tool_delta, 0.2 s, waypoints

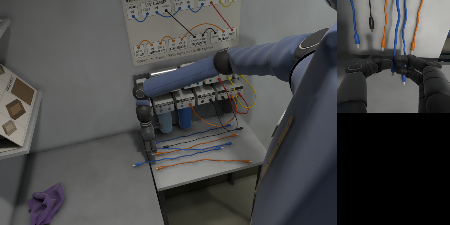R -200 1072 1083, 1 100 -3, 24 -3 -97, 3, tips 0 -13 159, 15 11 159, -15 14 160. Base. Camera 1883, -6 61 79, 100 9 0

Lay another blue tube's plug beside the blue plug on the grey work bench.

R454497506503501498497t500513493i500491496m500488494 B500500500
